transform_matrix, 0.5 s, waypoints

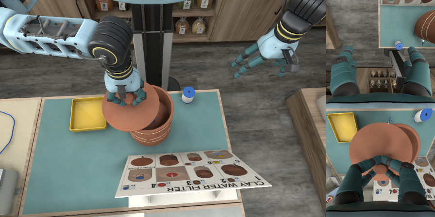R 429 -86 320, 0 1 -100, 0 100 1, 0, tips 19 -4 128, 19 6 129, -19 17 130, -19 -17 130. L 375 292 358, 0 0 -100, 0 -100 0, 112, tips 19 66 131, 19 -66 131, -19 -66 131, -19 66 131. Base. Camera 686 -19 818, -40 5 -92, 7 100 3
right matrix: -1.000 -0.001 0.002 0.429 -0.001 1.000 0.011 -0.086 -0.002 0.011 -1.000 0.320; gripper: 0.000; thumb: 0.019 -0.004 0.128; index: 0.019 0.006 0.129; middle: -0.019 0.017 0.130; ring: -0.019 -0.017 0.130
left matrix: 1.000 0.000 -0.003 0.375 0.000 -1.000 -0.002 0.292 -0.003 0.002 -1.000 0.358; gripper: 0.112; thumb: 0.019 0.066 0.131; index: 0.019 -0.066 0.131; middle: -0.019 -0.066 0.131; ring: -0.019 0.066 0.131
base: 0.000 0.000 0.000

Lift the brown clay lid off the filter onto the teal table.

right matrix: -1.000 0.000 0.004 0.452 0.000 1.000 0.002 -0.272 -0.004 0.002 -1.000 0.312; thumb: 0.018 0.015 0.116; index: 0.019 -0.024 0.106; middle: -0.019 -0.020 0.107; ring: -0.019 0.021 0.106
left matrix: 1.000 0.000 -0.001 0.374 0.000 -1.000 -0.001 0.291 -0.001 0.001 -1.000 0.358
